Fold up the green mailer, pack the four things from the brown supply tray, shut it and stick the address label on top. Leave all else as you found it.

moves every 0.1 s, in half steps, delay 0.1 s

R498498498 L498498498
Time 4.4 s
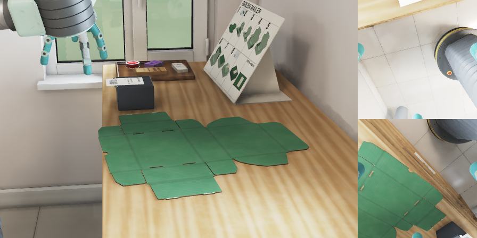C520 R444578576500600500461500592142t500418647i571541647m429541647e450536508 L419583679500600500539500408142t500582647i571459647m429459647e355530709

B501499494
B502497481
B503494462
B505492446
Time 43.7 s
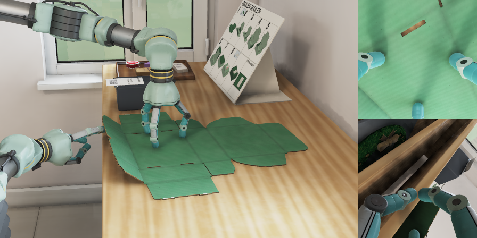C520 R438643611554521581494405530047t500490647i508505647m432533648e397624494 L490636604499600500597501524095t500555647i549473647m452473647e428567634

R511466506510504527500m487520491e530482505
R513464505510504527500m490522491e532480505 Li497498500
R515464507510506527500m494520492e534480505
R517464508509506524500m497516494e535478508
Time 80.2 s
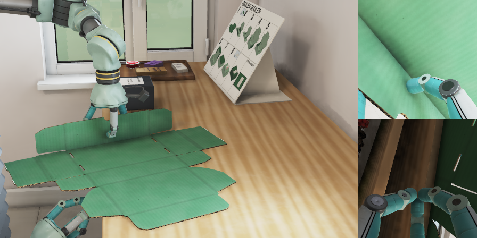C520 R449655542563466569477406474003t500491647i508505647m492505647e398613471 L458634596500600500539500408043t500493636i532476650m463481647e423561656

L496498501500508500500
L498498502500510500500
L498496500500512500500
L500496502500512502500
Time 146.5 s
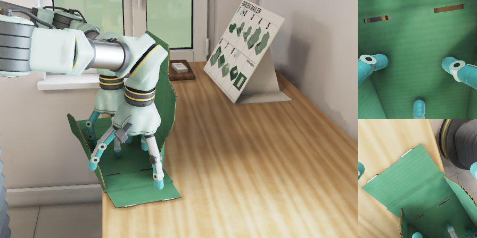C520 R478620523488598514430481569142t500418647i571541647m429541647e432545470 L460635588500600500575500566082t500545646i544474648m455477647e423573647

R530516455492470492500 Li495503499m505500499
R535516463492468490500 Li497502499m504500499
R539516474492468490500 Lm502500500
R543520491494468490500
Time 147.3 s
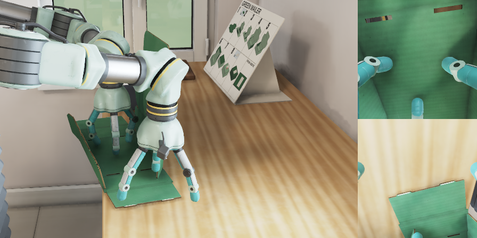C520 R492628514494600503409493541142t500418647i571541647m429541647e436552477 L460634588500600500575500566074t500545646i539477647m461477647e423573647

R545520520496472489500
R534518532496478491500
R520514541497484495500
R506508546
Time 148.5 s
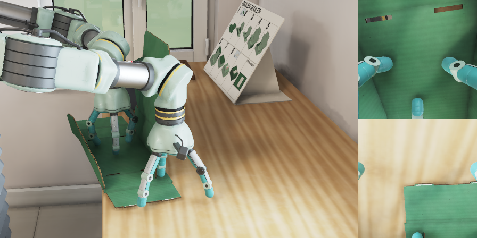C520 R497634523500600500403500525142t500418647i571541647m429541647e439556486 L460634588500600500575500566074t500545646i539477647m461477647e423573647

R472496496500506500500
R470498497500506500500
R470498497500506500500
R470498497500506500500
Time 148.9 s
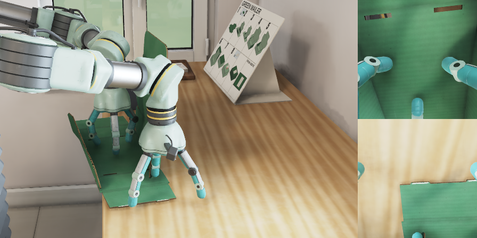C520 R492633522501600500404501528142t500418647i571541647m429541647e437555481 L460634588500600500575500566074t500545646i539477647m461477647e423573647

R472498496500506500500
R474498496500506500500
R476496497500506500500
R480496498500506500500
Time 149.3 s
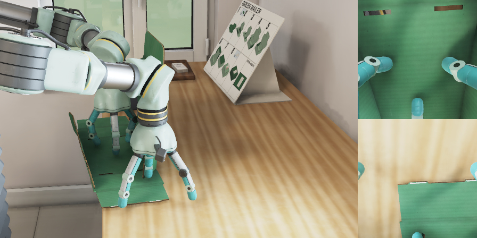C520 R488634522501600500405501532142t500418647i571541647m429541647e436554478 L460634588500600500575500566074t500545646i539477647m461477647e423573647

R484496497
hold
R494496501
hold
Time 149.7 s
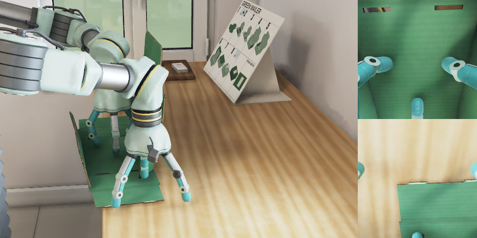C520 R486634521501600500406501534142t500418647i571541647m429541647e435553475 L460634588500600500575500566074t500545646i539477647m461477647e423573647

hold
hold
hold
R496494501
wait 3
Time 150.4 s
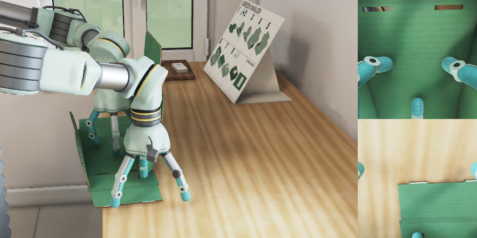C520 R485633521501600500406500534142t500418647i571541647m429541647e435553475 L460634588500600500575500566074t500545646i539477647m461477647e423573647

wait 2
L496498507
L495498513500498500500
L493500523
L492500525500496500500
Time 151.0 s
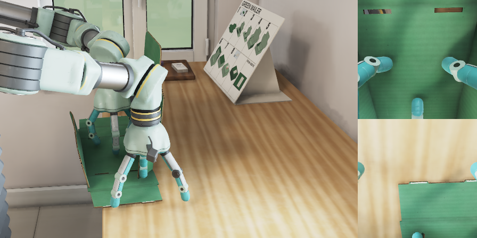C520 R485633521501600500406500534142t500418647i571541647m429541647e435553475 L460634589500600500575500566074t500545646i539477647m461477647e423573648

L495502523
L496504518
L497510512
L496512507
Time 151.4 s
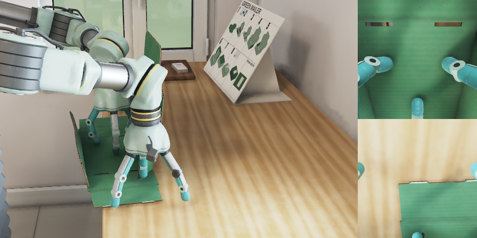C520 R485633521501600500406500534142t500418647i571541647m429541647e435553475 L460635592500600500574500567074t500545646i539477647m461477647e422574651

L497512503
R497496503 L495516503
R496496507500498500500
R497496514500496500500
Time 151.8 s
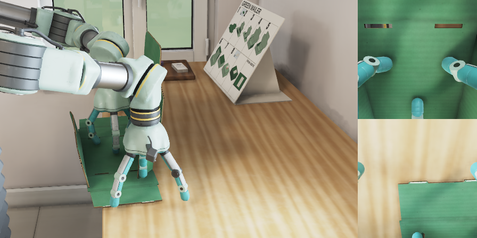C520 R485633521501600500406501534142t500418647i571541647m429541647e435553475 L460636592500600500574500567074t500545646i539477646m461478646e421574652

R493494521500494500500
R488494528500492500500m499501499
R481492529 Lm501500501
R478490526 Li500501501
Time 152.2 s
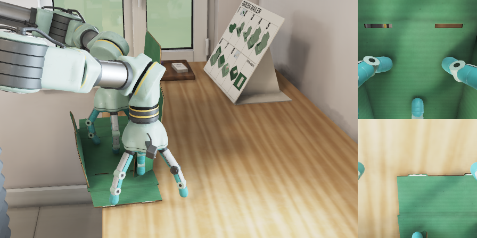C520 R484633524501600500405500531142t500418647i571541647m430540647e435553476 L460636592500600500574501567074t500545646i539477646m461478646e421574652

R476490525500502500500 Lt500501500
R476490525500506500500m498502499
R476492527500510502500
R477494528500514502500m497502499
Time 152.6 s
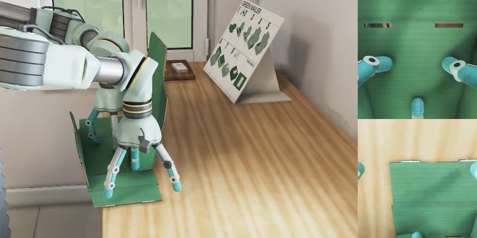C520 R480631528501600500405501532142t500418647i571541647m430540647e436552477 L460636592500600499574501567074t500545646i539478646m461478646e421574652

R479494528500516502500
R481494531500516500500
R482494533500518500500m498501499 Lt500500501i499500502
R484496533500518500500e509488523
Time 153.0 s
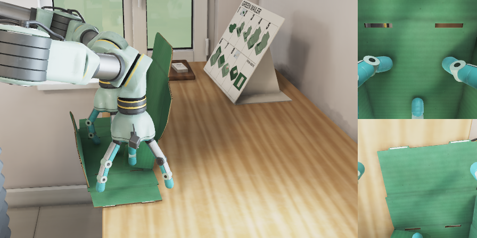C520 R477631533500600500409500540142t500418647i571541647m429541647e436551479 L460636592500600499574501567074t500545646i539478646m461478646e421574652

R488496536500518500500 Lm501499502
R492498535500518500500 Lm501499501
R495498532500516500500
R497498524500512500500
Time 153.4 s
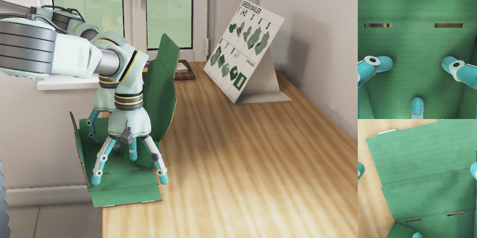C520 R475631538500600500413500550142t500418647i571541647m429542647e438549482 L460635592500600500574501567074t500545647i539477647m461478647e421574651

R497498516500508500500
Rm498500499 Lt500500499
hold
Lm500499500
